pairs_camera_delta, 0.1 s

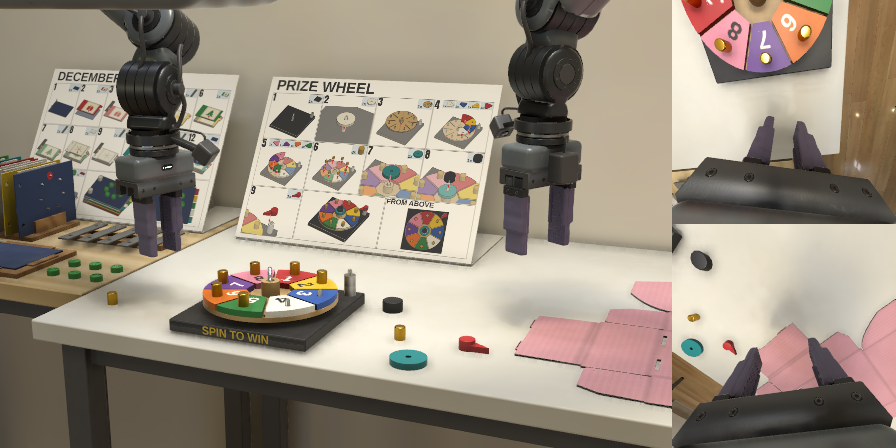R 254 19 1180, 1 97 24, 81 -15 56, 66. L -236 27 1263, 1 97 25, -67 19 -72, 29. Base. Camera 421, -1 -97 -24

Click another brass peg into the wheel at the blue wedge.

R: rotation rx=-0.1 ry=+0.0 rz=-0.1 | L: position x=-49 y=+23 z=+12 rotation rx=-0.3 ry=-6.0 rz=-1.3 | base forward=+0 left=+0 turn_left=+0.0
